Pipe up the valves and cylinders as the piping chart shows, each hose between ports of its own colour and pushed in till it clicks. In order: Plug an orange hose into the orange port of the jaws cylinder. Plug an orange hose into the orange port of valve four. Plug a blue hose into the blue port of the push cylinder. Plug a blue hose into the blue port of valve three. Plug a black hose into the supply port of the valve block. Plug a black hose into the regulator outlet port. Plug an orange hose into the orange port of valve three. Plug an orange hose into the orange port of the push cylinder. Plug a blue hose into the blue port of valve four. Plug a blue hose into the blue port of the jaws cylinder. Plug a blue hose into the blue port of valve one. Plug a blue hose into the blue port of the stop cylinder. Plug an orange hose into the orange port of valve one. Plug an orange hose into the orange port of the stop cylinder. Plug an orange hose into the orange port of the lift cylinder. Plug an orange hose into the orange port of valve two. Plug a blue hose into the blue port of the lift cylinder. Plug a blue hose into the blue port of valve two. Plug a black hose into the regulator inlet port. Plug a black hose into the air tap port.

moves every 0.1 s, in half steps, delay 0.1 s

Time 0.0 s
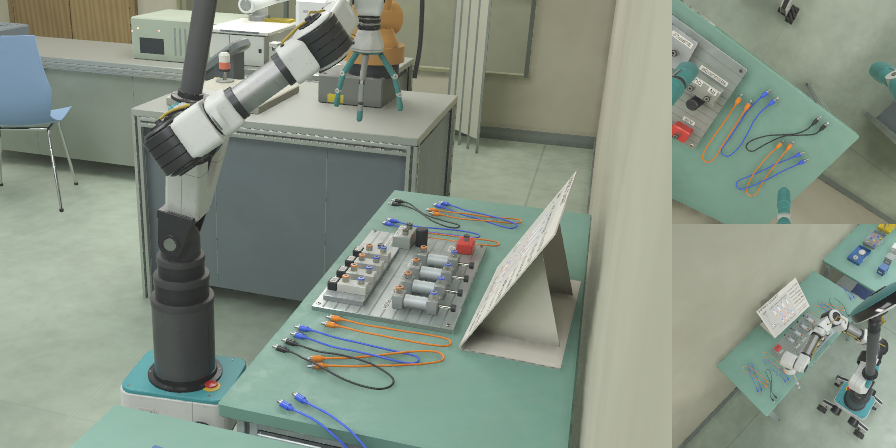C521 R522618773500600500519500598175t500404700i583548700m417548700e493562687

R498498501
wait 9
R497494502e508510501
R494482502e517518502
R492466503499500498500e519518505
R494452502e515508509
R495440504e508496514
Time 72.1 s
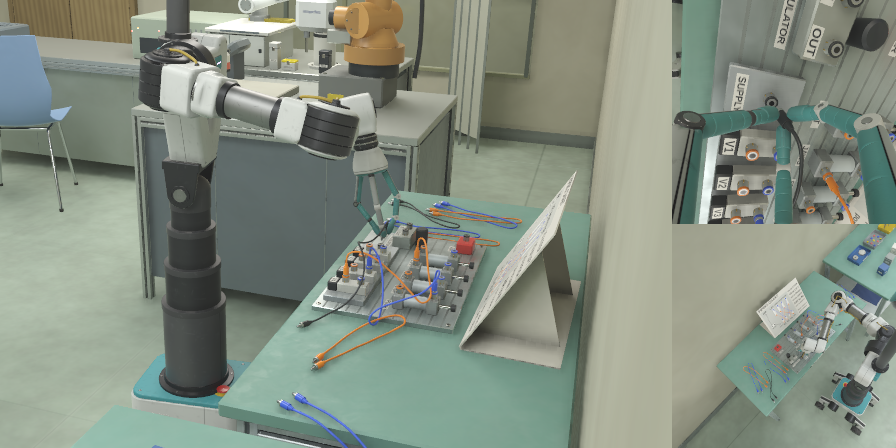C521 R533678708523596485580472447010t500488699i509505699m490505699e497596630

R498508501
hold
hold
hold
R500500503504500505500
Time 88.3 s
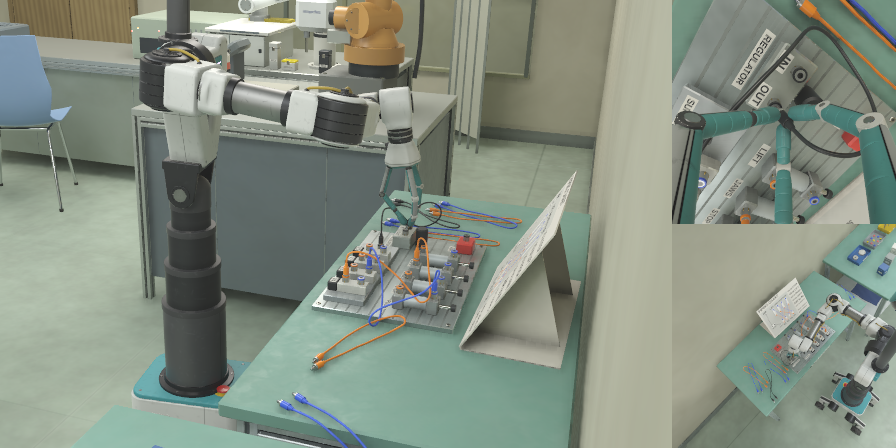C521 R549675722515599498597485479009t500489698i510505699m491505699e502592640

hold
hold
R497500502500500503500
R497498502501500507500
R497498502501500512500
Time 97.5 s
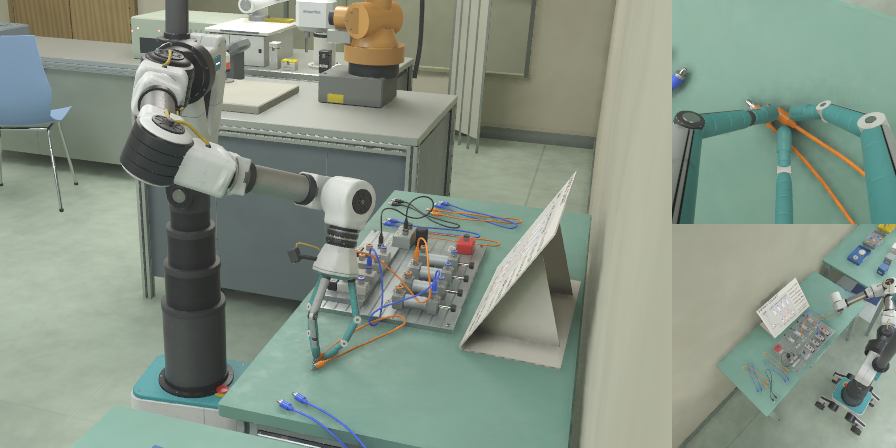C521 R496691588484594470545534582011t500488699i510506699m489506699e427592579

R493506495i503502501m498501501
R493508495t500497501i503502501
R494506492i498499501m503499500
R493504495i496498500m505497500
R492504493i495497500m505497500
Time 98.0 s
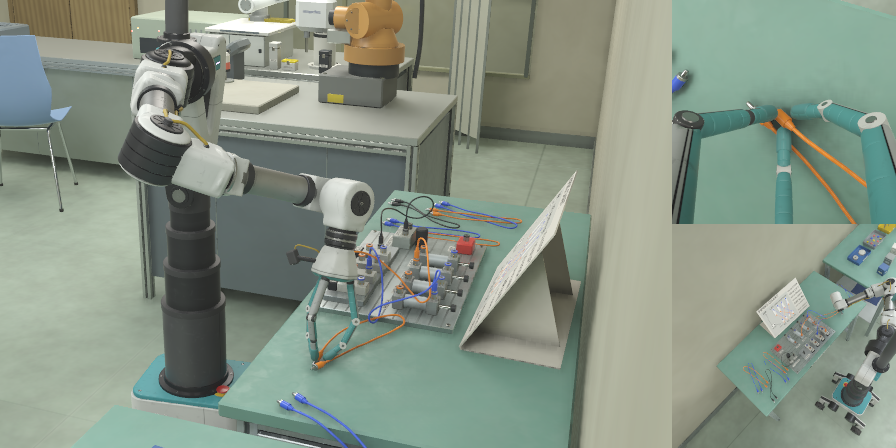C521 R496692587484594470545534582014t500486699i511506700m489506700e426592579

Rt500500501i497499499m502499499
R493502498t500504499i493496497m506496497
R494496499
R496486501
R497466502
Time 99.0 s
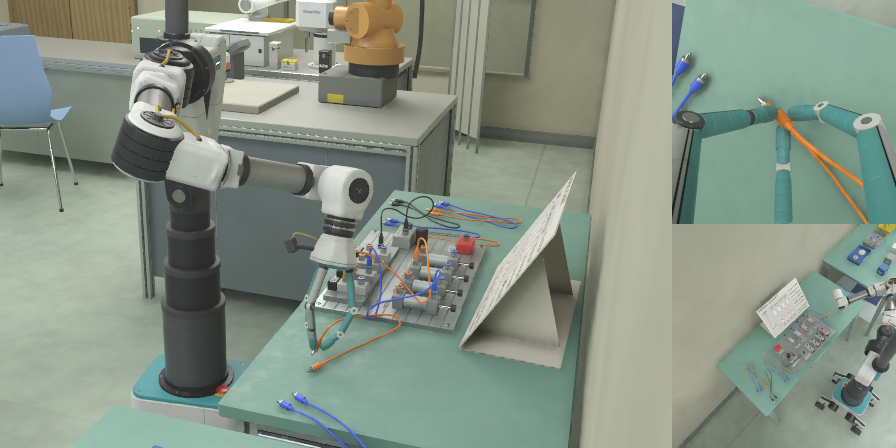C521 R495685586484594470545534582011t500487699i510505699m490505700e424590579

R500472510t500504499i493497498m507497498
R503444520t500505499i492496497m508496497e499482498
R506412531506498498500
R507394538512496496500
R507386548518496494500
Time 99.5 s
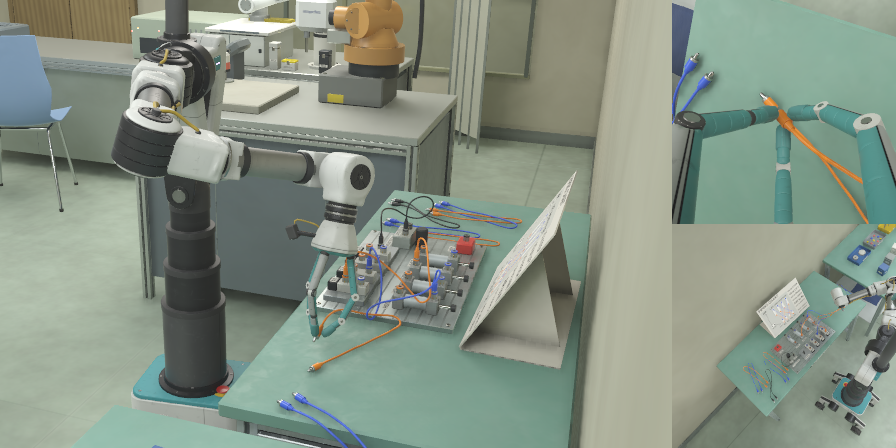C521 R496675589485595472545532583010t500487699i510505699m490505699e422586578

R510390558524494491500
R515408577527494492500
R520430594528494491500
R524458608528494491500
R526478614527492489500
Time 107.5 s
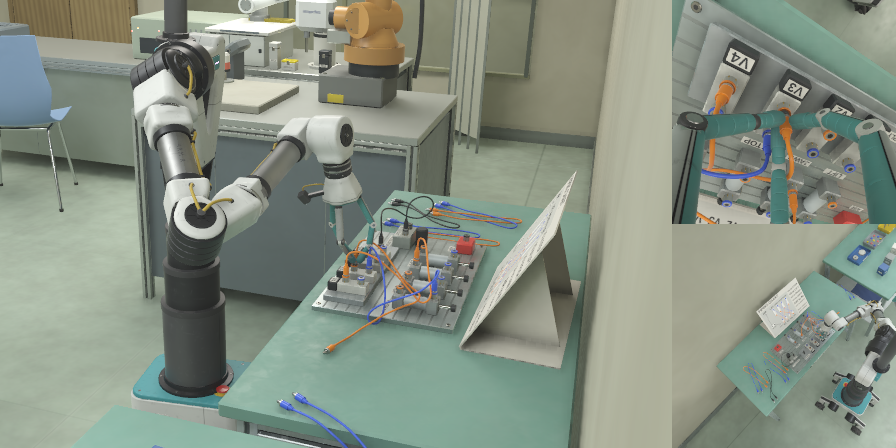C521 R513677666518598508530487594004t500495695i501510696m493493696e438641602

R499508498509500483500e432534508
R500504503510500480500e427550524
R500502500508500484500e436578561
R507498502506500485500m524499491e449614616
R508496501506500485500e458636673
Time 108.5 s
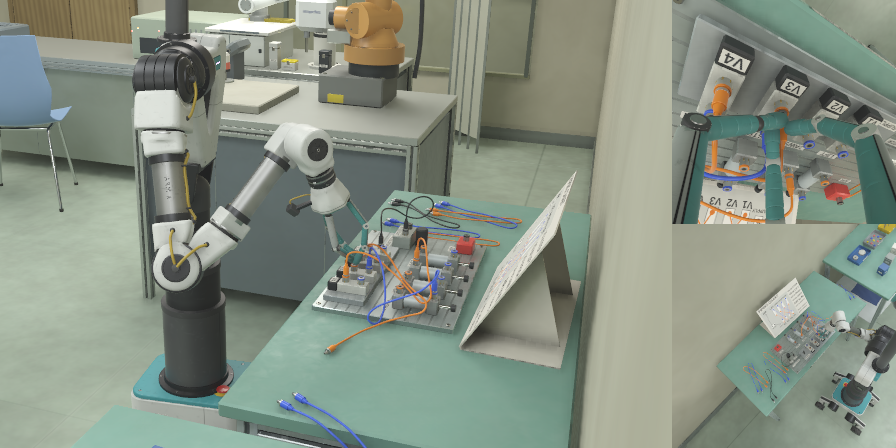C521 R513678666534592518527473592003t500501694i491506693m494491696e422672638

R499512498t500508498i493485495m525499491e481490472
R498510501t500487506i516498507m500513503e483490472
Rt500492506i514497507m504511503
R500508503t500493506
Rt500494505
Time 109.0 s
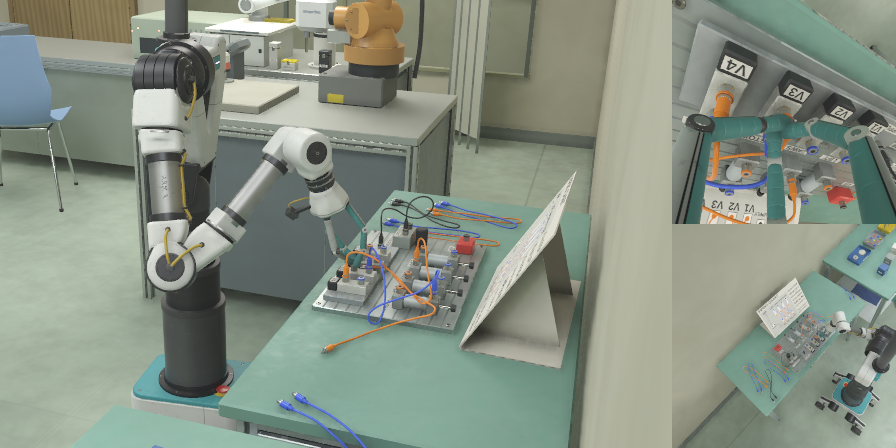C521 R513679665534592517527473592003t500502695i491506696m492494699e420670633

Rt500492504i509493503
Rt500500501i500488498m517501495
Rt500507497i491483493m526495489
Rt500512495i487480490m531493486
hold
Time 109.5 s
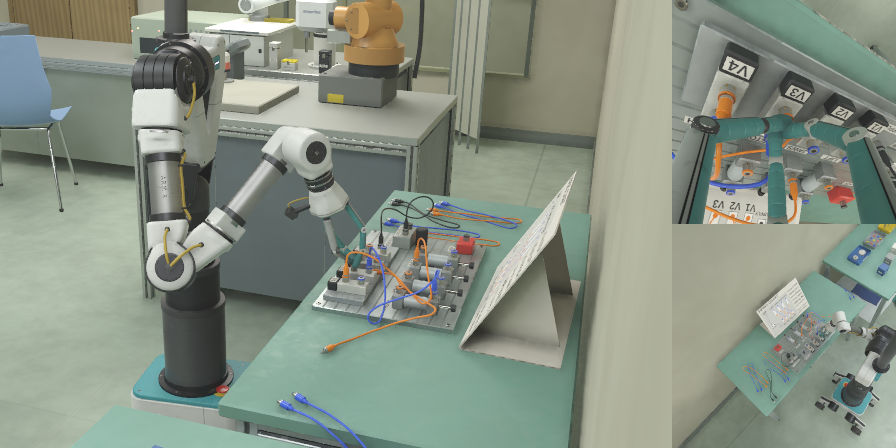C521 R513679664534592517527473592005t500504695i488506695m495492698e420670633

Rt500510496m528495487
R499498506t500504498i497488496m518500492e498502507
R500486503t500493502i509495501m506507498e507510522
R503474500498500501500t500481505i525504506m490517503e525500503
R504464502495500507500t500476506i532508508m483521505e545466444
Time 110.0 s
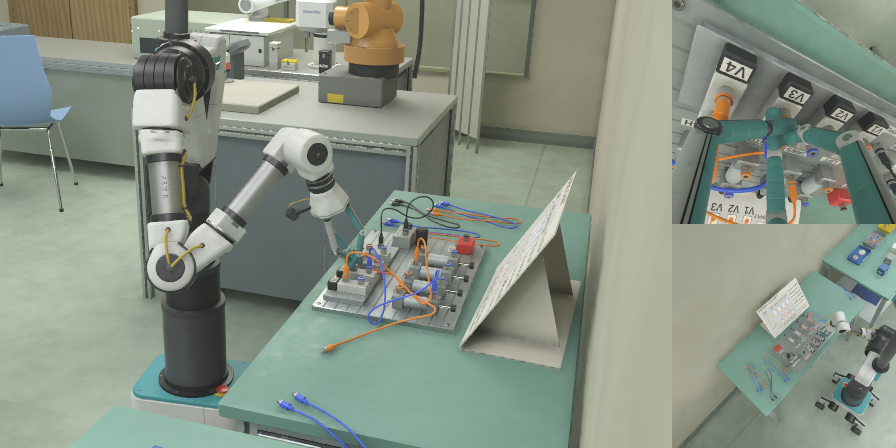C521 R513679665534593517527473592013t500507693i482502691m501487694e422671636

R507454505491498515500e572418375
R504444505487498526500i523504507e601366337
R501440504485500532500t500497501i507500501m498504501e618336343
R501440502484502535500e622328376
R504440502484502535500i501499500m500501500e612336412
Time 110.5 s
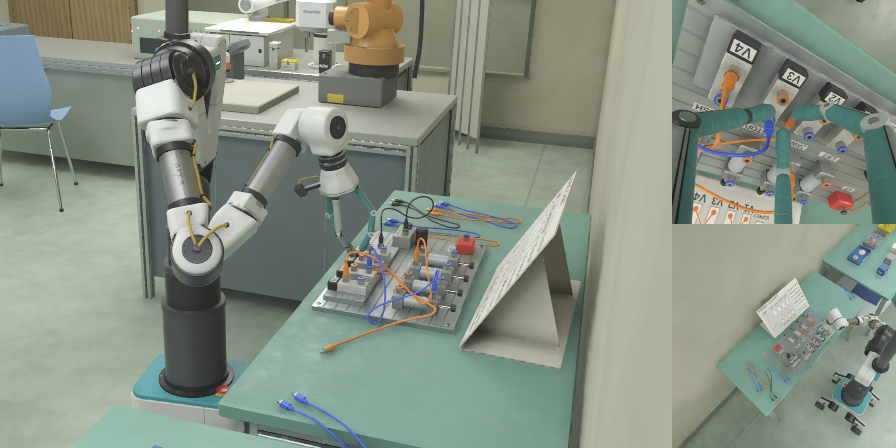C521 R513668665519598508529487595020t500483699i514509699m486508700e445644607

R514430499488502530500e599350442
R529422498491500525500e586360463
R555422489e567370472
R579428484e554378481
R595434479e544384488
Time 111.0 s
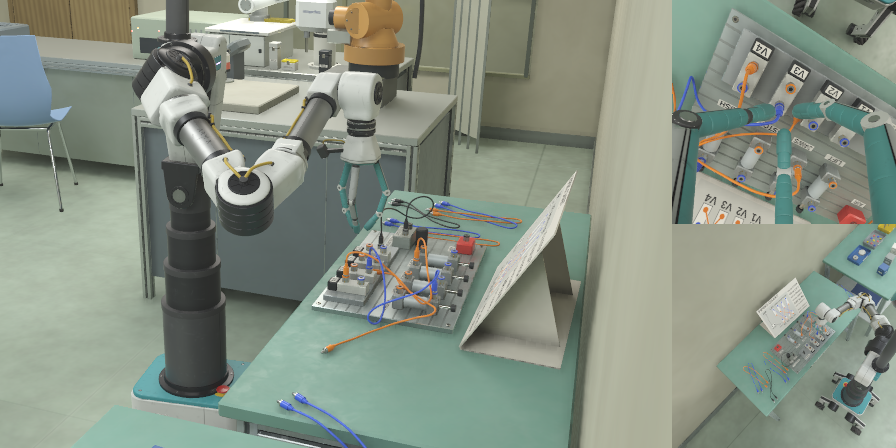C521 R519653663501600499531500595020t500484699i514508699m486508700e465613599

R595440479e539392495
R580452483e530412499
R559464487e518436501
R531478494e507464499
hold
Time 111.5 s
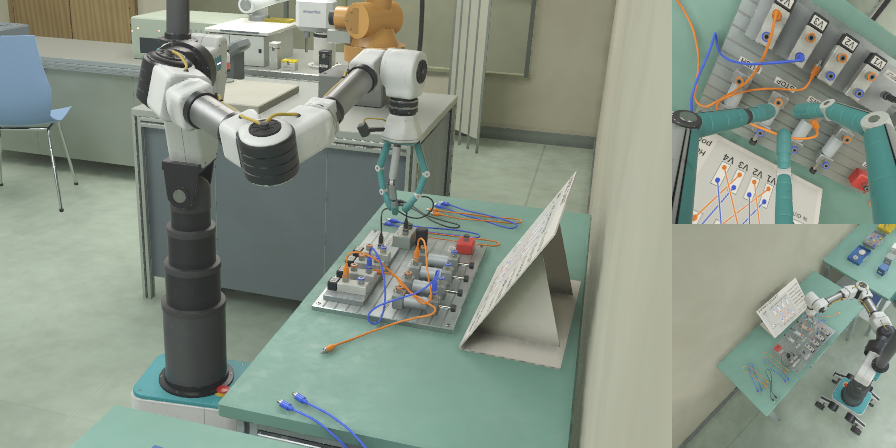C521 R537643659500600500531500595020t500484699i514508699m486508700e472594599

hold
hold
R500498503 B498500500
B490500500
B478500500
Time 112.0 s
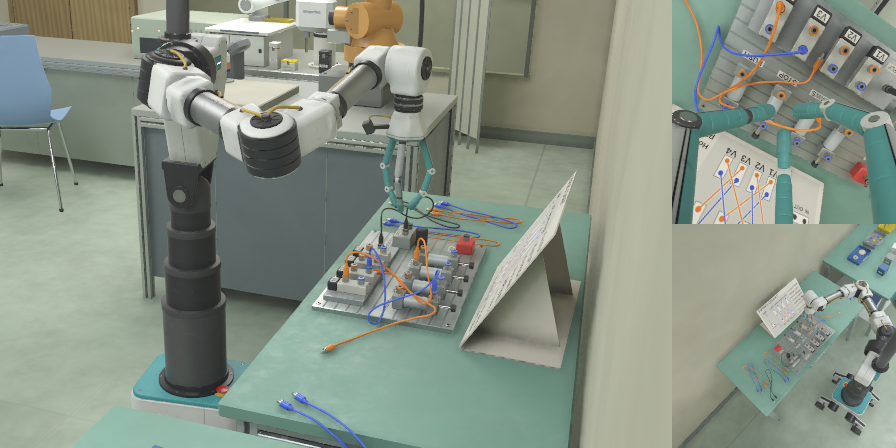C521 R538642658500600500531500595020t500484699i514508699m486508700e470594600

B471500500
B476500500
hold
hold
hold
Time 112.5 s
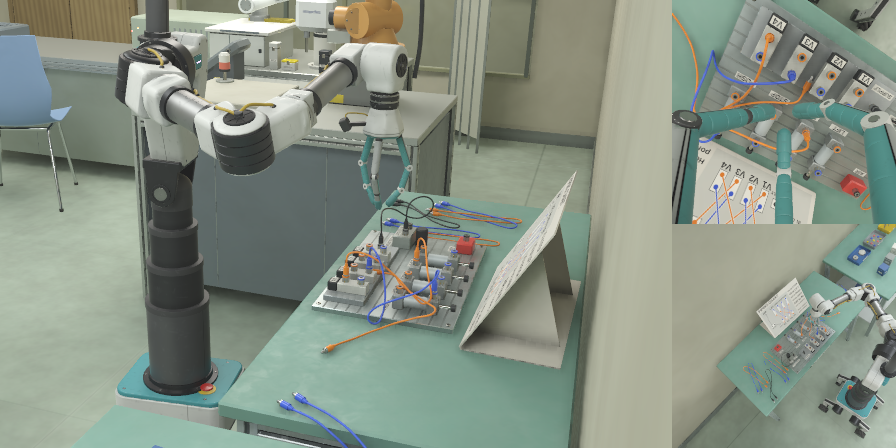C521 R527642661501600500531500595020t500484699i514508699m486508700e462594601

hold
R494494502
hold
hold
hold
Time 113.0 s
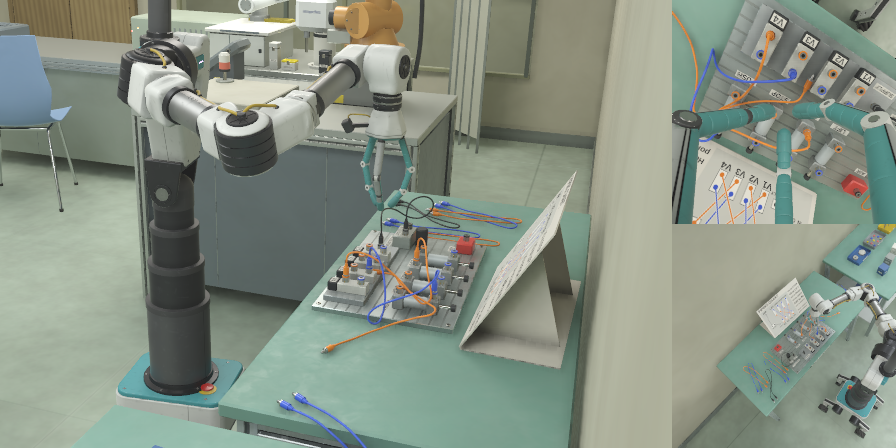C521 R528642660501600500531500595020t500484699i514508699m486508700e462594601

R515498522500506500500t500499500i501501500m499501500e515482509
R532504541500512500500t500498500i502501500e532460521
R541534549500524500500m499501500e537470527
R537568544500532500500e528506526
R524598530500538500500e515538519
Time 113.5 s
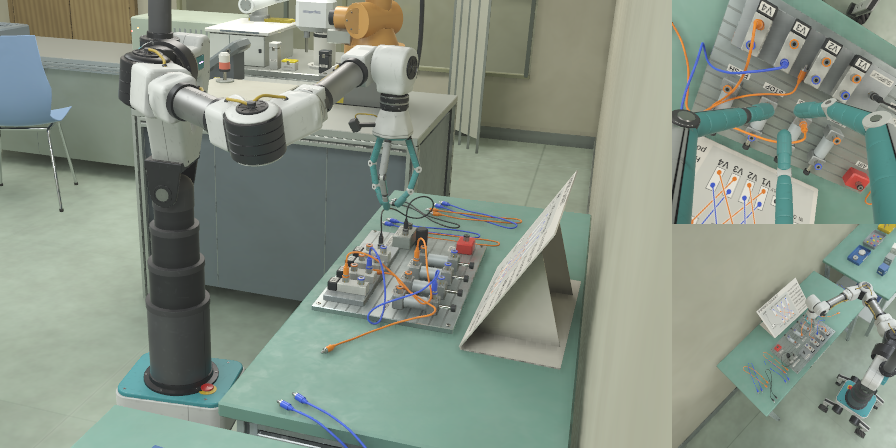C521 R533646666500600500540500592024t500482700i516509699m485509700e468590606

R512614516500540500500e503552510
R502620506499540498500
R500616503499538498500
R498596504500526497500
R497574502502514499500
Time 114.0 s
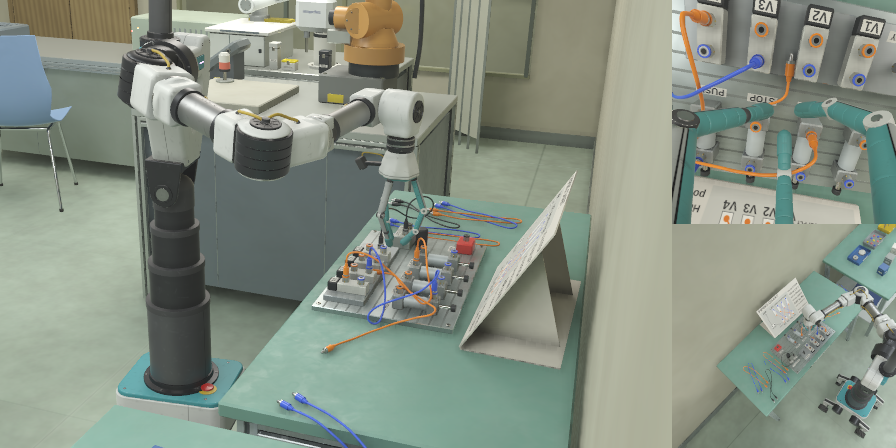C521 R536671669499600499566501575024t500482700i516509699m484509700e468602608

R498554501
R498544501
R498540504e494530505
R498536504
R498524501
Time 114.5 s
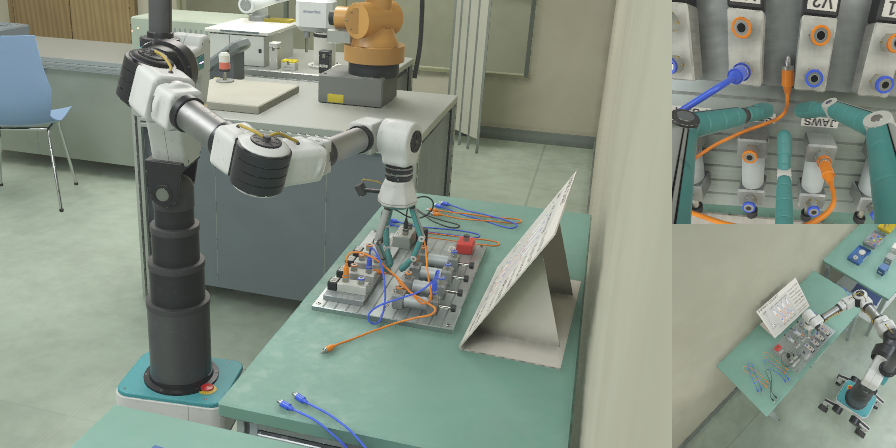C521 R536684669500600500568500573024t500482700i516509699m484509700e467608609

hold
R498502501
hold
hold
hold
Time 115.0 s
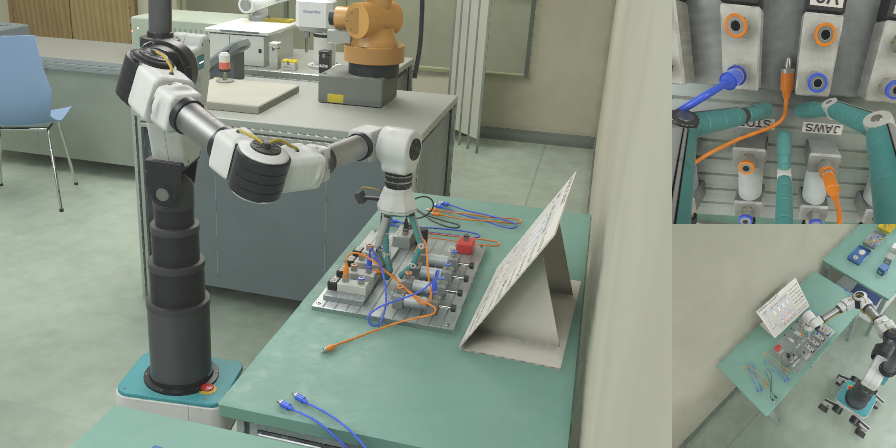C521 R536686669500600500568500573024t500481700i516509699m484509700e466609609

hold
Rt500505500i496498500m504497500
hold
Rt500505500i496498500m504497500
Rt500505500i496498500m505497500
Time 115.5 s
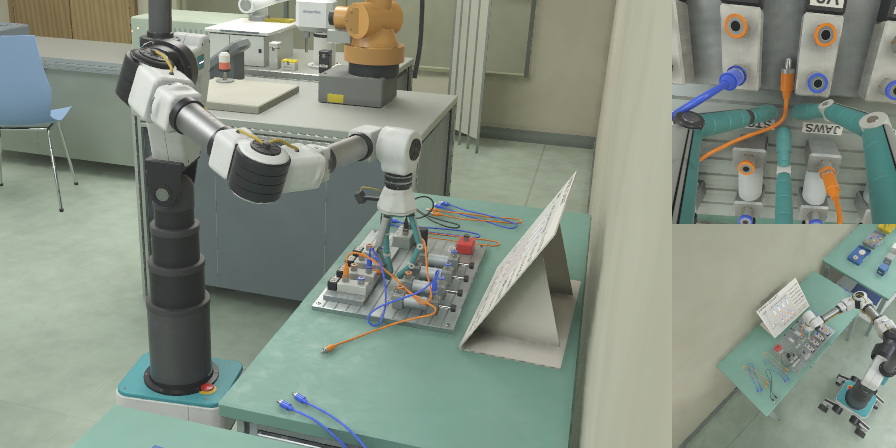C521 R536686669500600500568500573015t500487700i512507699m488506700e466609609

Rt500505500i496498500
Rt500505500i496498500m505498500
Rt500505500i496498500m505498500
Rt500506500i496497500m505497500
Rt500506500i495497500m506496499
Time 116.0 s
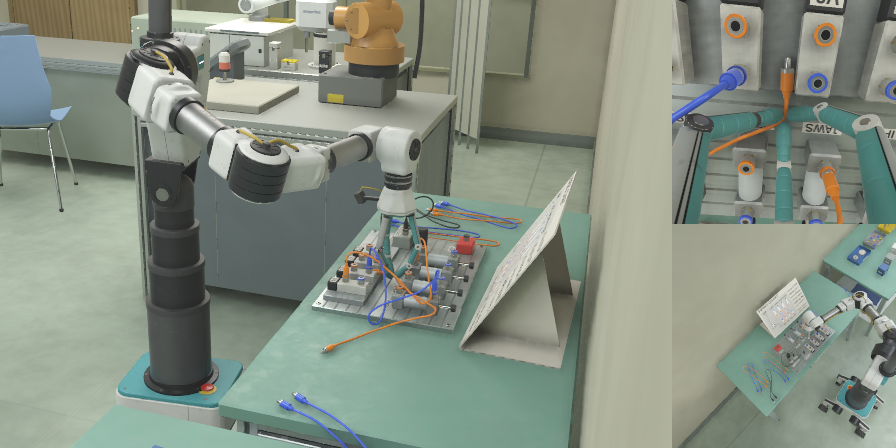C521 R536686669500600500568500573005t500493700i508505700m492504701e466609609

Rt500508499i494496499m507496498
Rt500503498i493496499m508495498
Rt500506498i495496498m506496498
Rt500510496i490493495m511493495
Rt500515494i485491493m516491492
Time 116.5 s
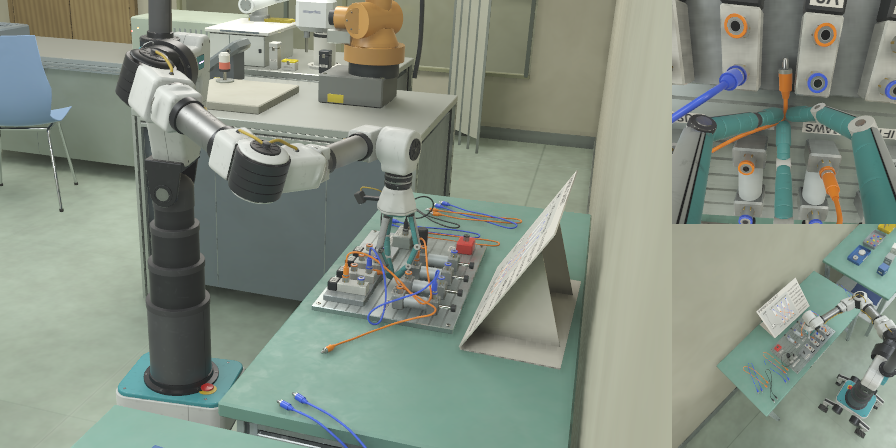C521 R536686669500600500568500573003t500493701i507505701m493504701e466609609

R497490502t500515494i484491493m517490492
R497478502
R498454501
R500428503
R500406503
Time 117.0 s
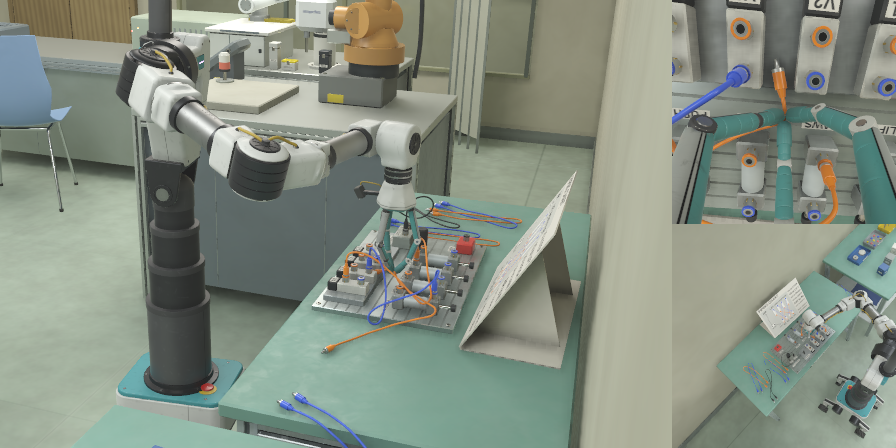C521 R536680669500600500568500573003t500494701i507505701m493504701e467607608

R498398504
R498396501
R500396503
R500412503
R498444504
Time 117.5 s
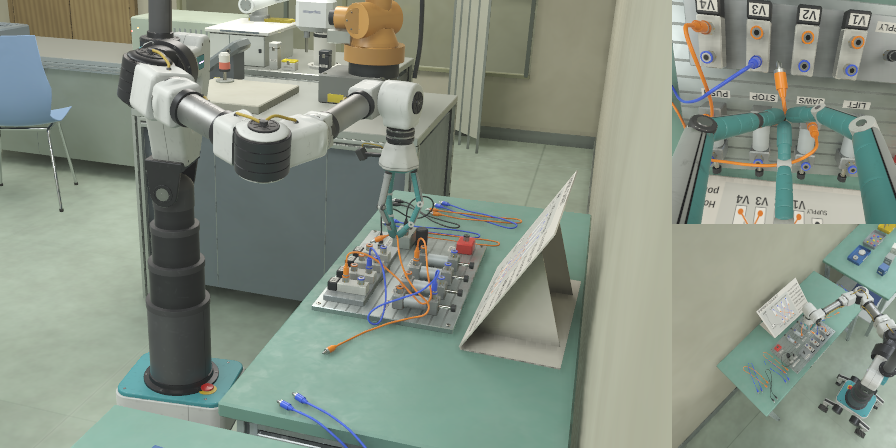C521 R536658669500600500568499573002t500494701i507505701m493504701e468597608

hold
hold
hold
Ri485491493
hold
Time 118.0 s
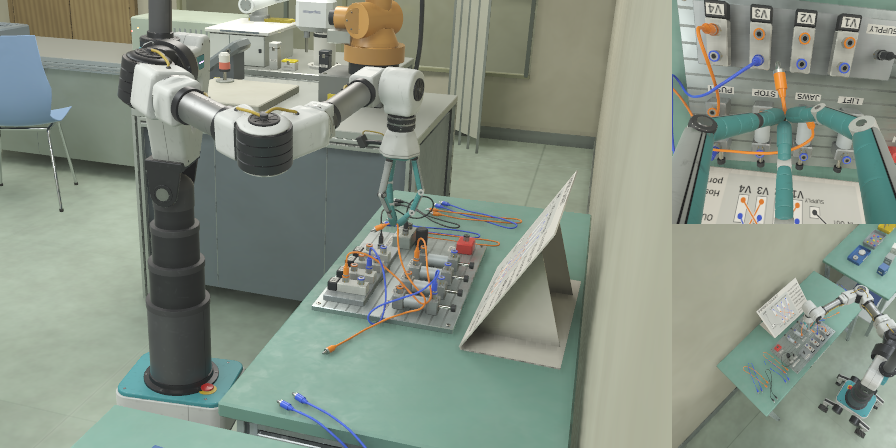C521 R536655669500600500568500573002t500494701i507504701m493504701e469596608

R491496492
R480494478
R464494457e456494461
R451496442e444488452
R447496432
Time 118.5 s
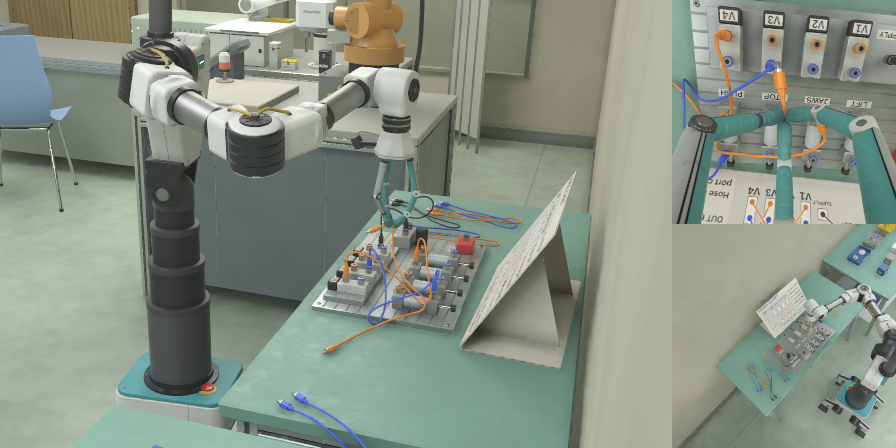C521 R531655662500600500568500573002t500494701i507504700m493504701e463595602

R444498429
R444498429
R443498431498500501500
R443496431
R444496429
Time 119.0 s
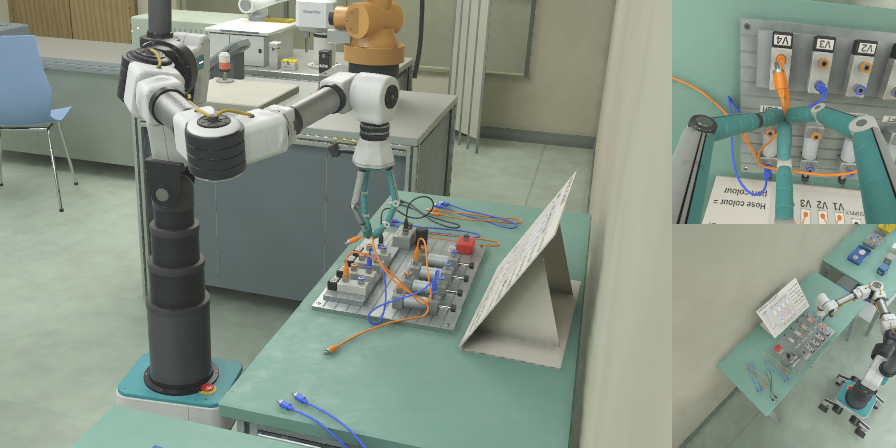C521 R519655646500600500568500573002t500494701i507504700m493505701e446594591

R444498429
R446502431
R447510432
R448520434
R453540443
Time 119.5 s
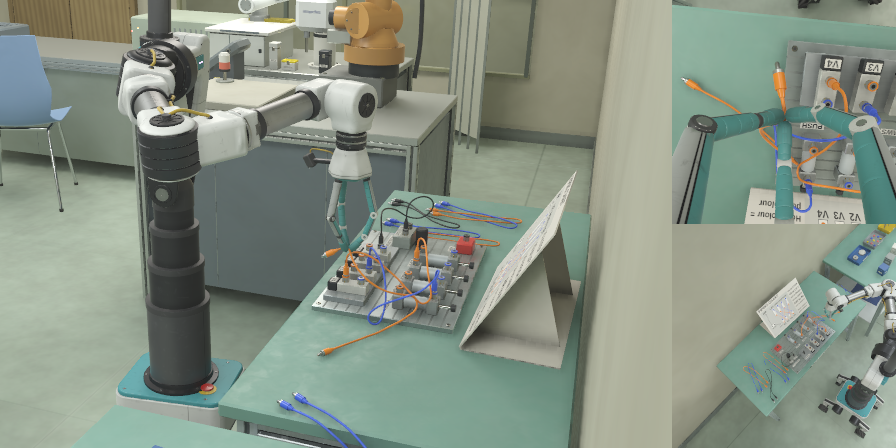C521 R507656630500600500568500573002t500494701i507504700m493505701e428592584

R461558454
R475572471
R486580486
R493586495e490518500
R497588500e500518503
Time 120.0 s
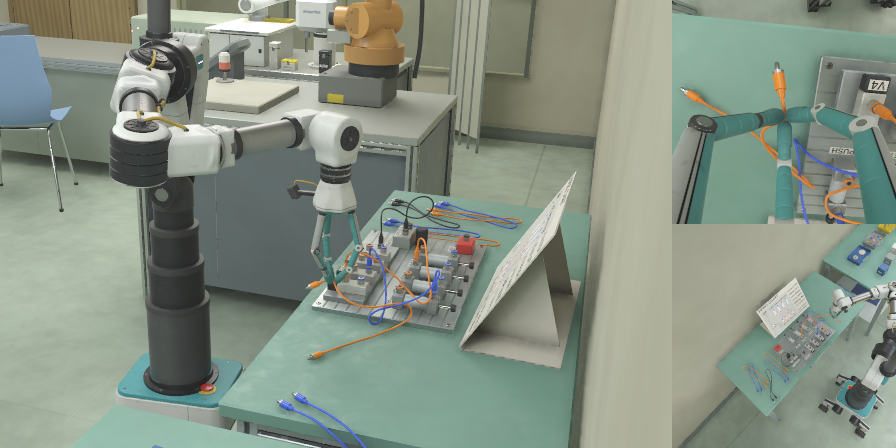C521 R501673623499600500568500573002t500494701i507504700m493505701e420595582

R498576501
R498558504
R500540503
R504526502
R510520500
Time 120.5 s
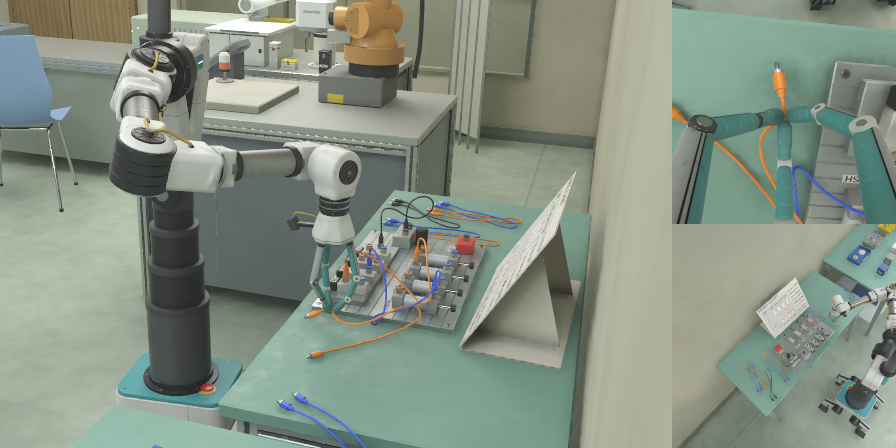C521 R502686623500600500568500573002t500494701i507504700m493505701e421598583

R510518500
R510518500
R510516500499500498500
R510516500
R510516500
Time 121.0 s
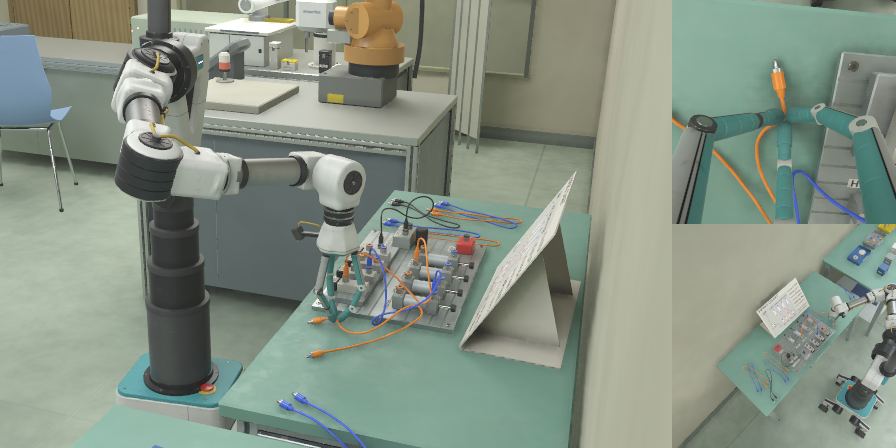C521 R504691622500600499568500573002t500494701i507504700m493505701e423601584

R507512499t500510496i489493495m512492494
Rt500498498i499499498m501499497
Rt500487499i509505499m491505498
Rt500485499i512507499m488506499
Rt500488500i511507500m489506500
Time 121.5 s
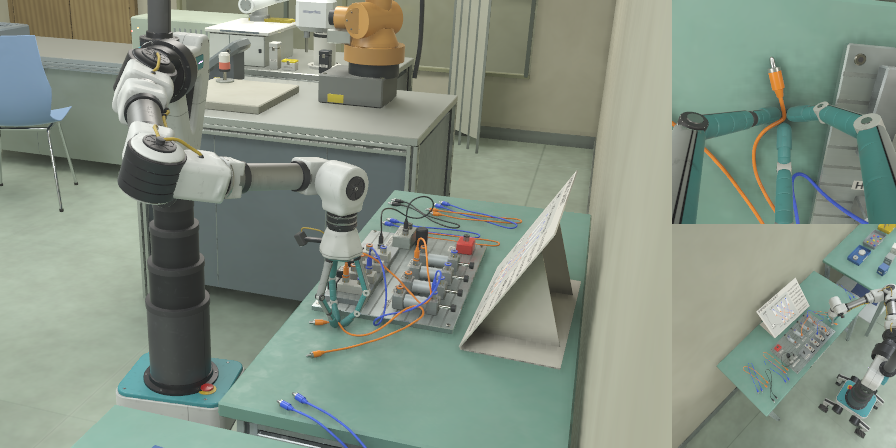C521 R506692622500600499568500573021t500482699i514508699m486508699e424601584

Rt500496500i505503500
Ri501500500m499501500
hold
R500482503
R500460503
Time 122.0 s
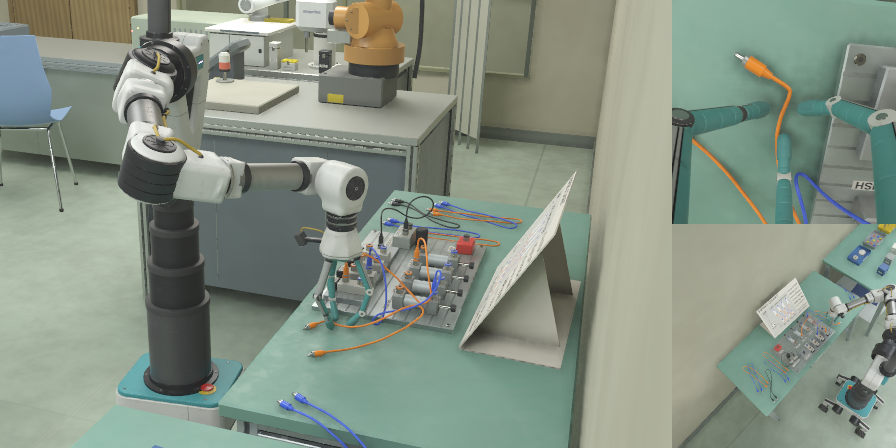C521 R505692622500600499568500573031t500478699i519511699m481511699e424601584

R500442503
R498436504
R497450502
R498472501
hold
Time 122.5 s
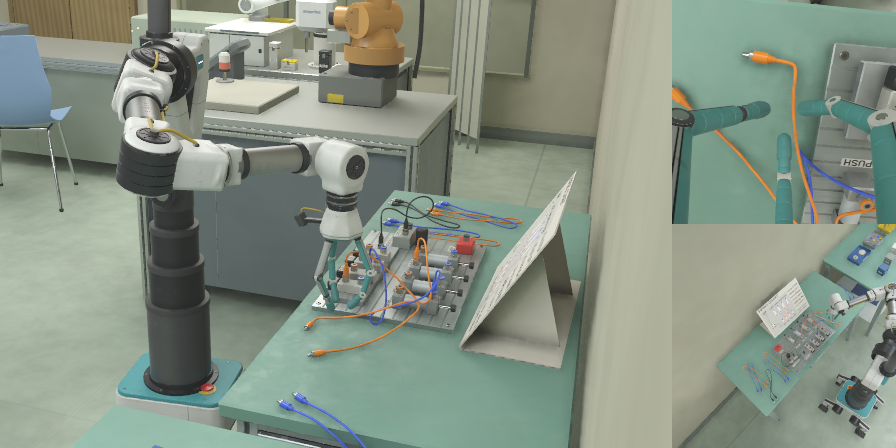C521 R505681622500600499568500573031t500478699i519511699m481511699e423598583

hold
hold
R487496503494494502500t500503500i497499500m502499500
R476498501489488506500t500504500i496498500m503498500
R463498501483478508500t500504500
